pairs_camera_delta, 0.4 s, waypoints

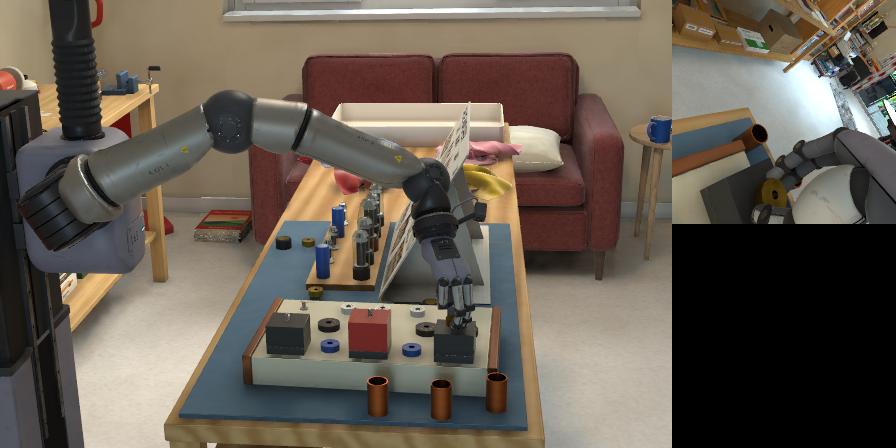R 170 133 1508, 3 95 31, 22 30 -93, 19, tips 12 23 104, 19 54 105, 5 55 104, -8 35 48. Base. Camera 718, -3 -95 -31

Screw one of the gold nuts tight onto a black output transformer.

position x=-1 y=-1 z=+0 rotation rx=+0.0 ry=+9.2 rz=+3.3 grip=-15 thumb thumb_x=+3 thumb_y=+19 thumb_z=-6 index index_x=+0 index_y=-7 index_z=-2 middle middle_x=+0 middle_y=-7 middle_z=-2 ring ring_x=+0 ring_y=+0 ring_z=-1 | base forward=+0 left=+0 turn_left=+0.0
